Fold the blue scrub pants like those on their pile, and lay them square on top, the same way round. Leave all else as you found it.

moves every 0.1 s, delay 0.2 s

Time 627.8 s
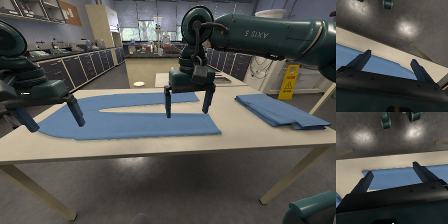C533 R514551325500600500402500480110e586506306 L419555315500600499402500480110e378512254 E488533

hold
E490501
E465502
E431504
E403506
E390507
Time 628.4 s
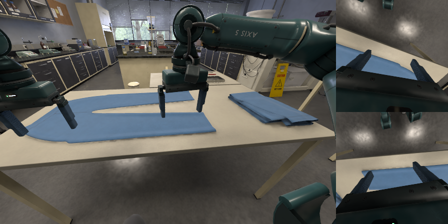C533 R506551326500600500404500472110e580506312 L412555308500600499404500472110e376511244 E484533

E397506
E422504
hold
hold
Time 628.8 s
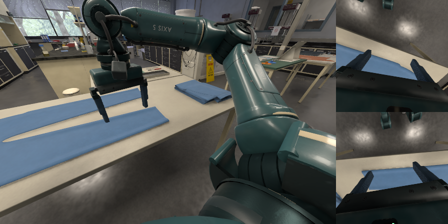C534 R464550320500600500425500434110e536505339 L387554264501600500425500433110e382511190 E458535

hold
hold
hold
hold
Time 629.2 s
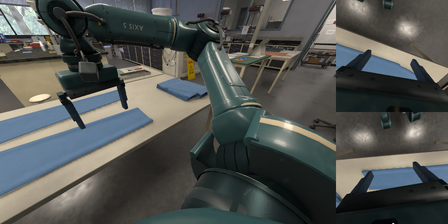C535 R454550316500600500433500426110e524505343 L384554252501600500433500426110e387511178 E452535

hold
E506500
E525500
E555500
E588500
E617500
E637500
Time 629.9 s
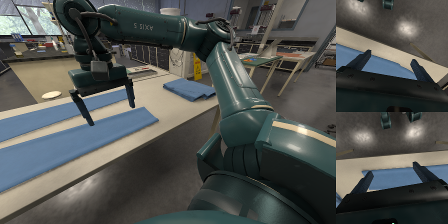C535 R462550320500600500426500432110e534505340 L386554262501600500427500432110e382511188 E457535

E646500
E644500
E629500
E604500
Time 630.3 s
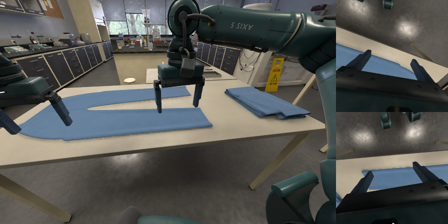C535 R515550326500600500402500481110e587505305 L420554316500600499402500480110e378511255 E489535

E570500
hold
hold
hold
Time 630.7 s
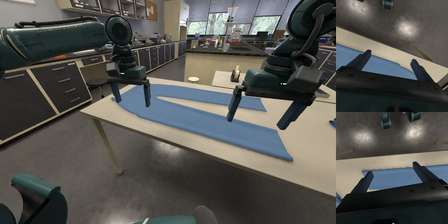C535 R558550307500600500404500530110e612505255 L470554343500600499404500529110e404511309 E517535

hold
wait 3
R500499500 L500499500
R500496500e500496500 L500496500e500496500
R500491500e500490500 L500491500e500490500
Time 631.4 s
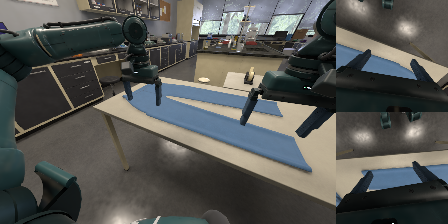C535 R562550303500600500406500535110e613505248 L476554344500600499406500534110e409511314 E520535

R500486500e500485500 L500486500e500485500
R500482500e500482500 L500482500e500482500
R500478500e500480500 L500478500e500480500
R500475500e499478500 L500475500e501478500
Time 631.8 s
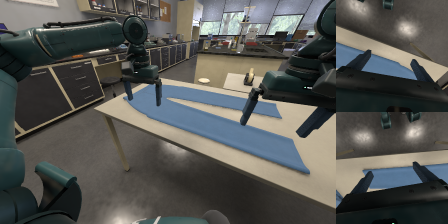C535 R562550303500600500406500535110e613505248 L476554345500600499406500534110e409511314 E520535

R500476500e499478500 L500476500e501478500
R500477500e500479500 L500477500e500479500
R500479500e500479500 L500479500e500479500
R500480500e500479500 L500480500e500479500
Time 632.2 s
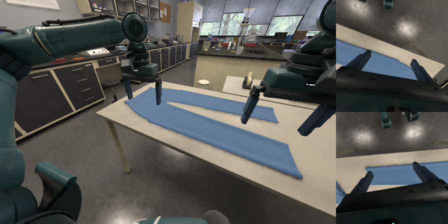C535 R562548303500600500406500535110e613503248 L476553345500600499406500534110e409509314 E520535

R500479500e500479500 L500479500e500479500
R500480500e500480500 L500480500e500480500
R500481500e500481500 L500481500e500481500
R500482500e500481500 L500482500e500481500
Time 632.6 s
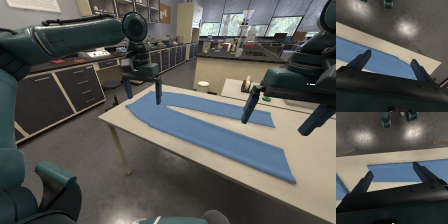C535 R562548303500600500406500535110e613504248 L476552344500600499406500534110e409510314 E520535

R500480500e500480500 L500480500e500480500
R500480500e500480500 L500480500e500480500
R500481500e500480500 L500481500e500481500
R500480500e500480500 L500480500e500480500
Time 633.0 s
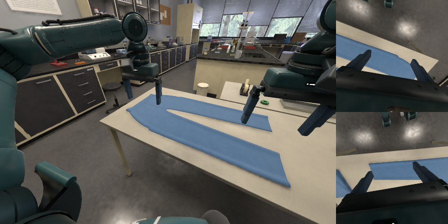C535 R562548303500600500406500535110e613503248 L476552344500600499406500534110e409509314 E520535

R500479500e500480500 L500479500e500480500
R500480500e500481500 L500480500e500480500
R500481500e500481500 L500481500e500481500
R500481500e500481500 L500481500e500481500
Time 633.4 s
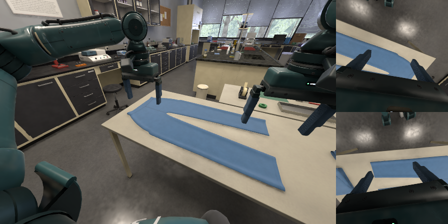C535 R562548303500600500406500535110e613504248 L476552344500600499406500534110e409510314 E520535

R500481500e500481500 L500481500e500481500
R500482500e500481500 L500482500e500481500
R500482500e500481500 L500482500e500481500
R500481500e500481500 L500482500e500481500
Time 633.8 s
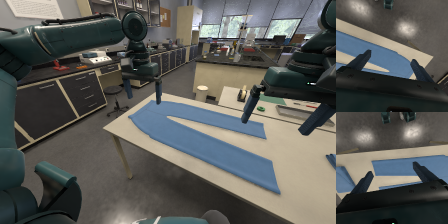C535 R562548303500600500406500535110e613504248 L476552344500600499406500534110e409510314 E520535

R500481500e500481500 L500481500e500481500
R500482500e500481500 L500482500e500481500
R500485500e501482500 L500485500e499482501
R500490500e501486500 L500490500e499486501
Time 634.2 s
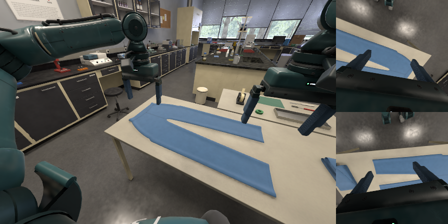C535 R562548303500600500406500535110e613504248 L476552344500600499406500534110e409510314 E520535

R500495500e501493500 L500495500e499493500
hold
hold
E497502
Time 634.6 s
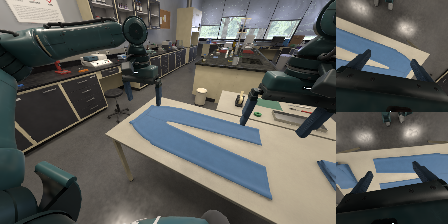C535 R562550303500600500406500535110e613505248 L476554344500600499406500534110e409511314 E520535

E481512
L500499500 E455530
E431545
E425549
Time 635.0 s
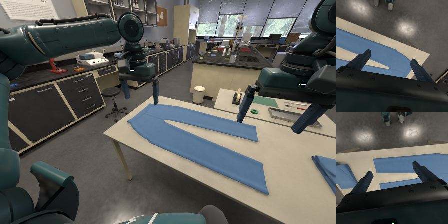C536 R559549306500600500405500531110e612504253 L472554344500600499405500531110e405510311 E518536

E443537
hold
hold
hold
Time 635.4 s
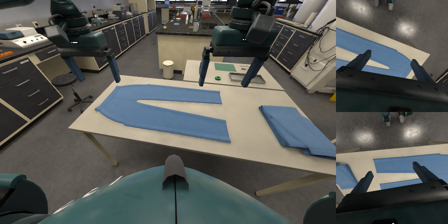C547 R536546322500600500400500503110e601501286 L441550333500600499400500503110e387507283 E502547

hold
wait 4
B500498500
B500496500
B500494499
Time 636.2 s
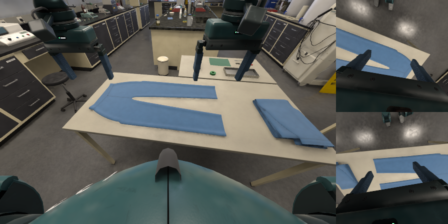C548 R533545323500600500400500500110e600501289 L438550332500600499400500500110e385506281 E500548

B499492499
B499490499
B499488499
B500486498
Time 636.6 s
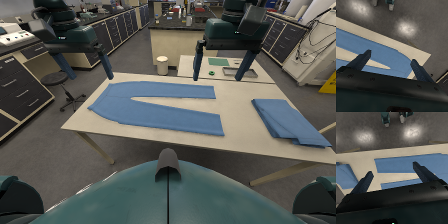C548 R533545323500600500400500500110e599501289 L438550332500600499400500500110e385506281 E500548

B499485498
B499483498
R500500500 B499481498
B499480498
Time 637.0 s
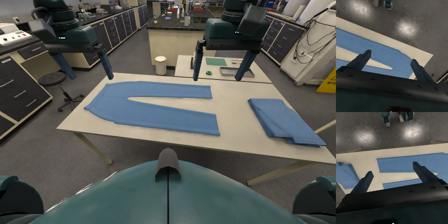C548 R533545323500600500400500500110e600501289 L438550332500600499400500500110e385506280 E500548

B499478498
B499476497
B499475497
B498474497
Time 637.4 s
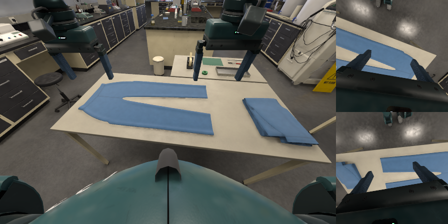C548 R533545323500600500400500500110e600501289 L438550332500600499400500500110e385506281 E500548

B498472497
B498470497
B498469496
B498468496
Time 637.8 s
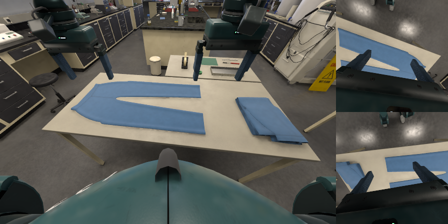C548 R533545323500600500400500500110e598501289 L438550332500600499400500500110e384506281 E500548

B499467496
B499466496
B498465496
B497464496
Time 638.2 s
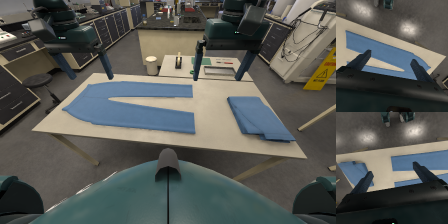C548 R533545323500600500400500500110e598501289 L438550332500600499400500500110e383506281 E500548

B498463496
B498463496
B498462496
B498461496
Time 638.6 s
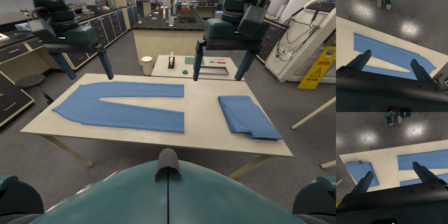C548 R533545323500600500400500500110e598501289 L438550332500600499400500500110e383506281 E500548

B498460496
B497460495
B497460495
B498460495
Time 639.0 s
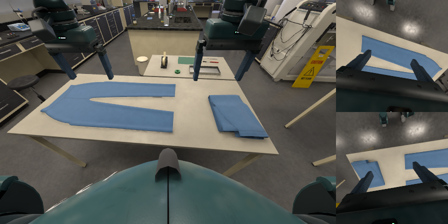C548 R533545323500600500400500500110e597501289 L438550332500600499400500500110e383506281 E500548

B498460496
B498459496
B498459495
B498460495
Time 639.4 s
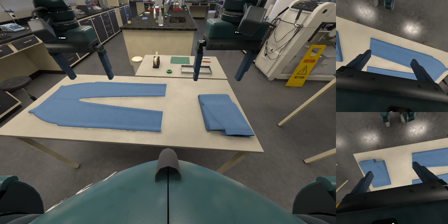C548 R533545323500600500400500500110e597501289 L438550332500600499400500500110e383506280 E500548

B497460495
B497460496
B498460496
B498461496
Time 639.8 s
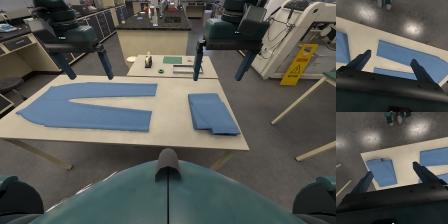C548 R533545323500600500400500500110e600501289 L438550332500600499400500500110e385506280 E500548

B498462495
B498462496
B498463496
B498464496
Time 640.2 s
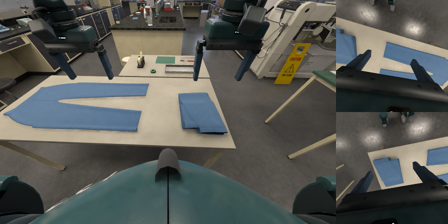C548 R533545323500600500400500500110e597501289 L438550332500600499400500500110e383506280 E500548

B498465496
B498465496
B498466496
B498468496
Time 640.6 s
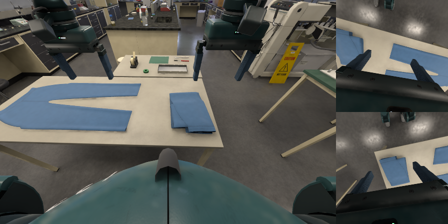C548 R533545323500600500400500500110e600501289 L438550332500600499400500500110e385506281 E500548

B498470497
B498471497
B499472497
B499473497
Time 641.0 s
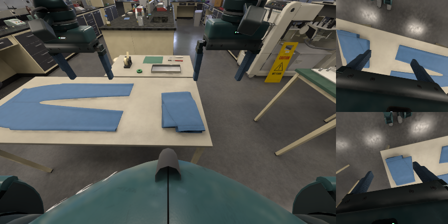C548 R533545323500600500400500500110e599501289 L438550332500600499400500500110e385506281 E500548

B499474497
B498476497
B498478497
B499479498
